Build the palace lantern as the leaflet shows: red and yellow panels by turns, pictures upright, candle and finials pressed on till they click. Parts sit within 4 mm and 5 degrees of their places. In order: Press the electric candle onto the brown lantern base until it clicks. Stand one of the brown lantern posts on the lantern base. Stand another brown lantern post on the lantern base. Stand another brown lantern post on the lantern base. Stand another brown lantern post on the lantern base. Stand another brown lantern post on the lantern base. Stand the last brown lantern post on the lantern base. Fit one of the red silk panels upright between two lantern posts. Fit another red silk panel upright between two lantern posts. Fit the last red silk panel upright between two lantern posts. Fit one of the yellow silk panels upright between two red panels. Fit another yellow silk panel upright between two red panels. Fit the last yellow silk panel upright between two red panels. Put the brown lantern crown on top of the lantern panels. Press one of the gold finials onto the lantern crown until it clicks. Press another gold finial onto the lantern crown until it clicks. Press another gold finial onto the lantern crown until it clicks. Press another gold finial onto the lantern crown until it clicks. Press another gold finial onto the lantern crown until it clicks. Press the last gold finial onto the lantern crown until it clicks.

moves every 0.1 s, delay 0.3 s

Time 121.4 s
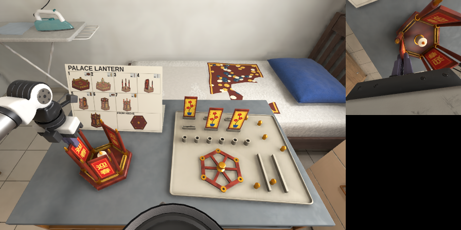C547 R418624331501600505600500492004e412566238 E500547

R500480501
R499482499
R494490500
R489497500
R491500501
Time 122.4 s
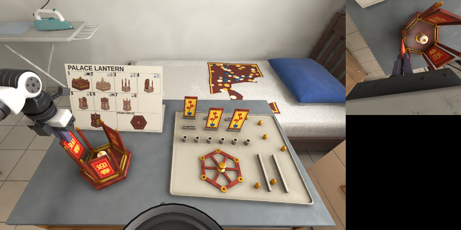C547 R415617331501600503600500492004e412562239 E500547

hold
R507500502497500500500
R513501504495500500500
R511505504
R504510501
R500513498502500500500
R499512497504500500500
R500510498
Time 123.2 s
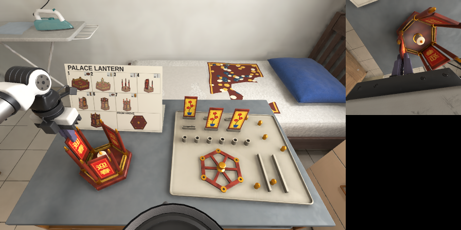C547 R419618332500600499600499492004e412561242 E500547

R500507500
R500504501
R500502500
R500500497
R500500496
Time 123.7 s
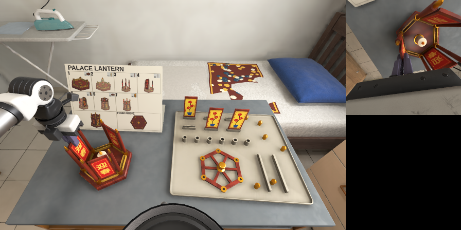C547 R419624331501600502600500492004e412564240 E500547

R500502497
R500504499
hold
hold
hold
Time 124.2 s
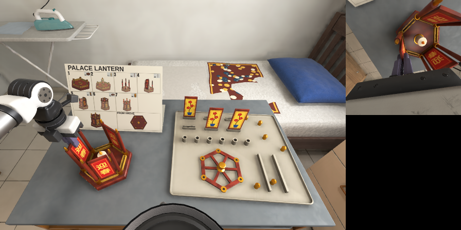C547 R419624331501600503600500492004e412565238 E500547

R500502502497499501500
R500503505495499502500
R500503504
R499502502499501501518
R499501500
R499501500500500500500
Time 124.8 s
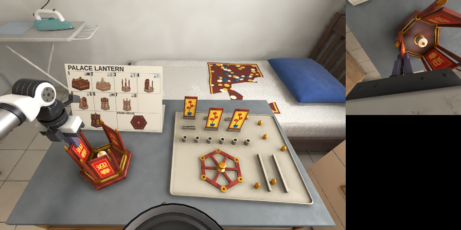C547 R419625332500600500600500493004e412564241 E500547

hold
hold
hold
R501497500
R501486501
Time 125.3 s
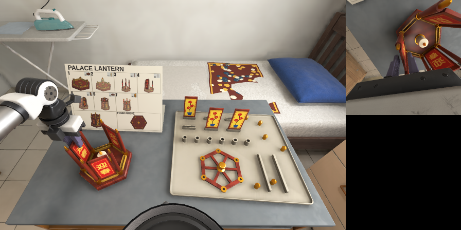C547 R418626332500600499600500492022e412564242 E500547

R501474501
R503464501
R508462502500501500505
R523468508500504500500
R538479513500508500500
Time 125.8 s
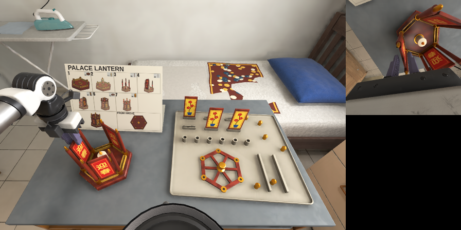C547 R419621332499600499600501492022e412562242 E500547

R549490517500511500500
R553497518500514500497
R555500519500516500500
R554501519500518499500
R552501518500519499507
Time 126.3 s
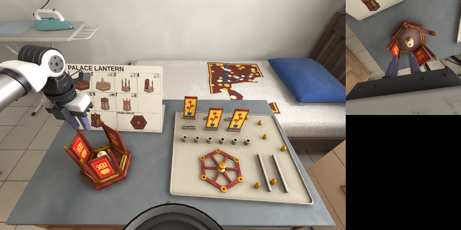C547 R432607337499600499599501483027e414554249 E500547

R549501517500520499500e505504536
R547501516500520500500
R545501516500519500500
R543501515500519500500
R542501515501519499500
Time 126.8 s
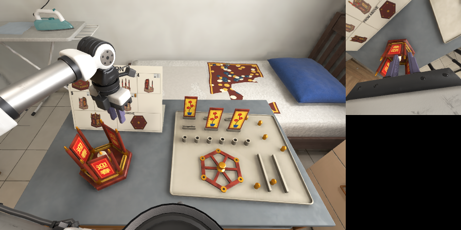C547 R459607345499600499588501453024e416553267 E500547

R542501514501519499500
R542501514500519499500
R542501514500520500500
R543501515500520500500
R543501515500519500500
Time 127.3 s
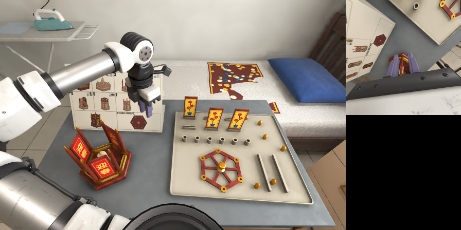C547 R481608353499600500568501426024e422554285 E500547

R544501515500519499500
R546501515500519499500
R548501516500519499500
R551500517500519500500
R553501518500519500500
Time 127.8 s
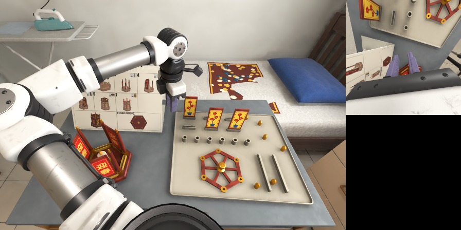C547 R503608360499600500539500408024e433555303 E500547

R554502518501518500500
R553504518501515500500
R550509517500512499500
R544516515500509499500
R529524510
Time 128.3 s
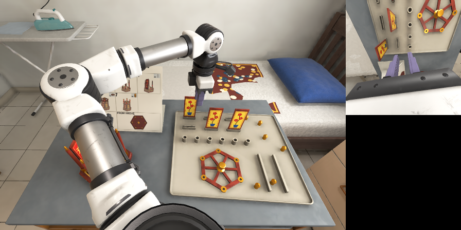C547 R528609369500600500506500400024e452556321 E500547

R515526506501502500500
R504519502
hold
hold
hold
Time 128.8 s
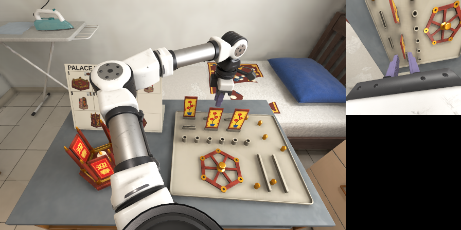C547 R547618375500600500493500400024e468561331 E500547

R500500500
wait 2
R500509500
R500518499
R500523499
R500523500
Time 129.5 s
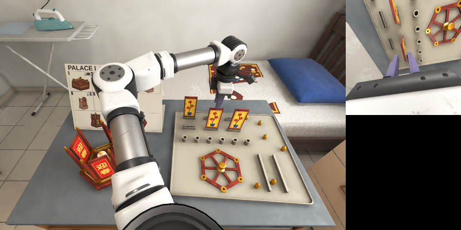C547 R547620375500600500493500400024e468562331 E500547

R500519500
R500514500
R500508500
hold
hold
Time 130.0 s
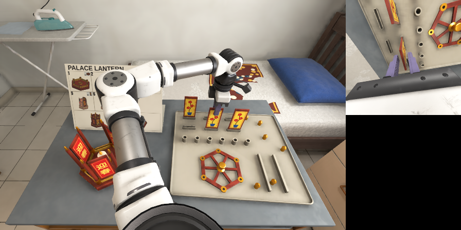C547 R547630375500600500493500400024e467566332 E500547

R500500500500500500476
hold
hold
hold
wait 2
R500498500
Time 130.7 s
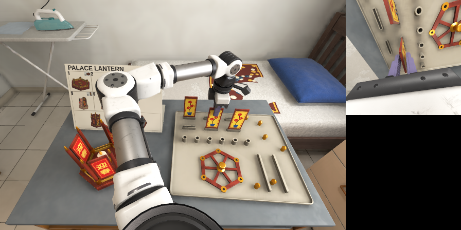C547 R547632375500600500493500400009e467567332 E500547

R500489500
R500478500
R497468500
R493463498500499500500e494485495
R480463495500498500500
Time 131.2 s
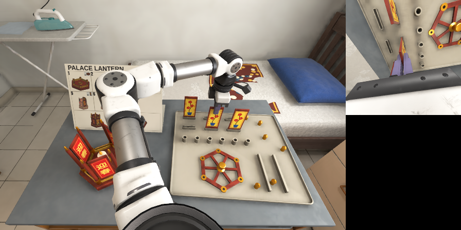C547 R547629374500600500493500400004e467567332 E500547

R466466492500498500500
R455472489500497500500
R451478488499495500500
R455483489499495500500
R462487491499496501500
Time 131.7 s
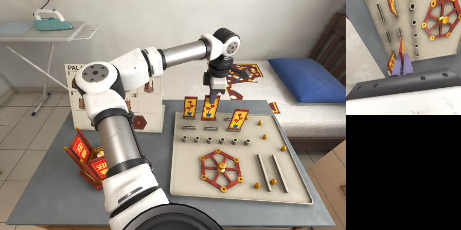C547 R537612372500600501495501400004e461559327 E500547

R477492494500498501500
hold
hold
hold
R485495497500497500500
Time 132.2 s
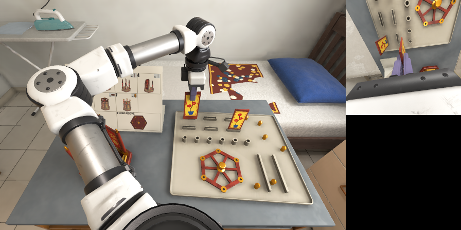C547 R520605368500600500501500400004e446555316 E500547

R468489492500495500500
R454484489500493500500
R449482487499493500500
R446481487499492500500
R446480486500491500500
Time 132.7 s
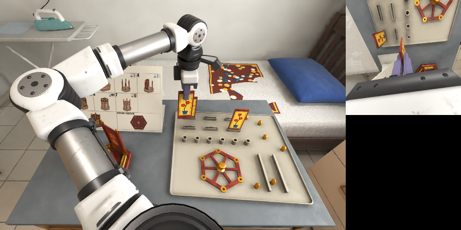C547 R511602366500600501506501400004e442554312 E500547

R445481486500491500500
R446481487500491500500
R446481487499491500500
R446481487499491501500
R446481487499492501500
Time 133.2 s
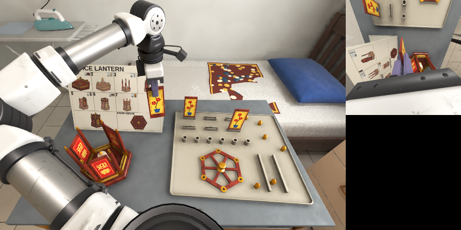C547 R484592360501600500520500402004e427551294 E500547

R446481487500492500500
R446481486500493500500e494485465
R445481486500493501500e497483466
R445482487500494501500e498487472
R447487487500495500500e496498478
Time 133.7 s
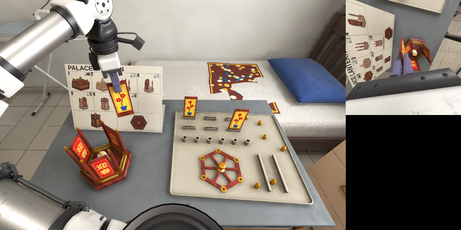C547 R457583353501600500535500406004e420549276 E500547

R455498489500497500500
R466511491500498500500
R481529496
R492545499500499501500
R498555501
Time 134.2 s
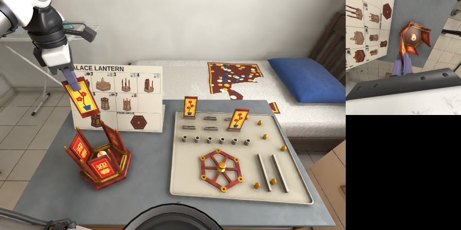C547 R432577347501600500542500409004e418545263 E500547

R500558500
R500558500
R500555500
R500545500
R500533500500500500500
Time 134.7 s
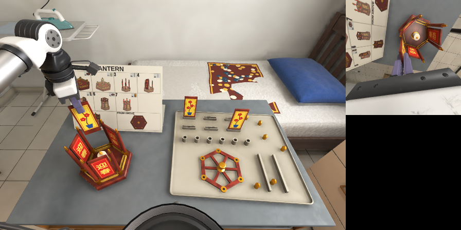C547 R428601347500600500543500410004e414556259 E500547

R500518500
R500507500
hold
hold
R500500500
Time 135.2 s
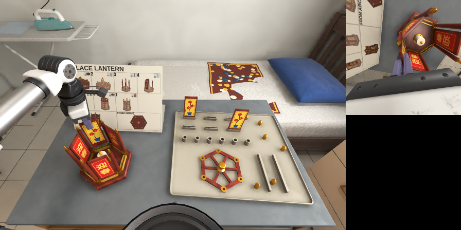C547 R428619347500600500543500410004e412566258 E500547

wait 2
R500504500
R500509500
R501512501499500501500
R502511501498500503500
R502509501
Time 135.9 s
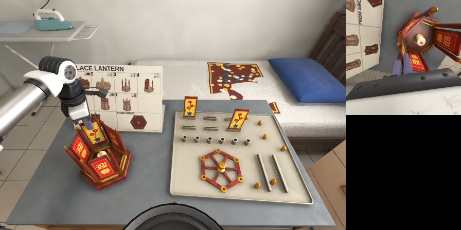C547 R428620347500600500543500410004e412567258 E500547

R501506501
R500504500
R500502500
R502501501
R503500501
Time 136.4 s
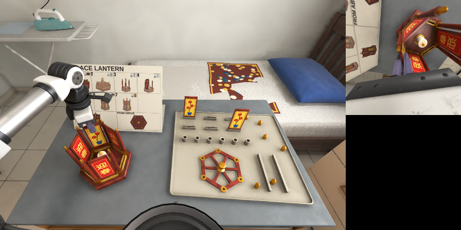C547 R429625347497600498543500410004e412568259 E500547

R502502501
R500503500
R500503500
hold
hold
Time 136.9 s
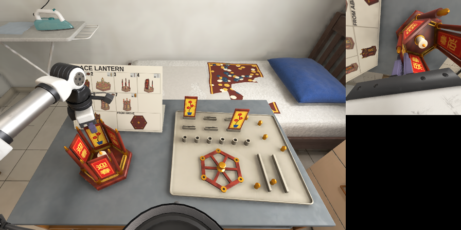C547 R429625347497600498543500410004e412568260 E500547

hold
R498502499502500498500
R496504499503500497500
R496504499
R498502500501500499518
hold
